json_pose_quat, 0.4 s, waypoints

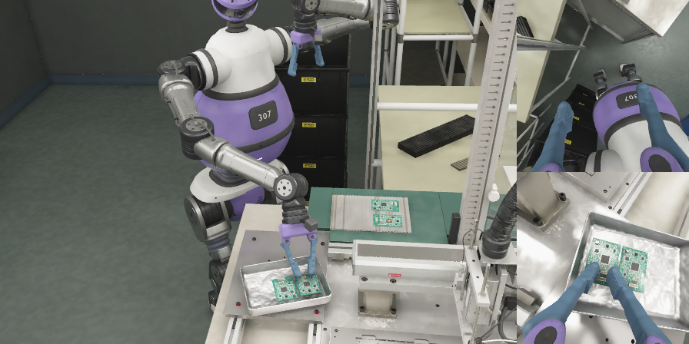R 778 -339 10, 53 -26 -81, -44 -90 0, 14. L 298 81 280, 0 0 -100, 0 -100 0, 100. Camera 1568 -983 967, -70 47 -54, 59 81 -6
{"right": {"position": [0.778, -0.339, 0.010], "rotation": [0.070, 0.926, -0.215, 0.301], "gripper": 0.014}, "left": {"position": [0.298, 0.081, 0.280], "rotation": [0.001, 1.000, 0.001, 0.000], "gripper": 0.100}}

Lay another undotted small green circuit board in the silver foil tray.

{"right": {"position": [0.778, -0.339, 0.005], "gripper": 0.009}}
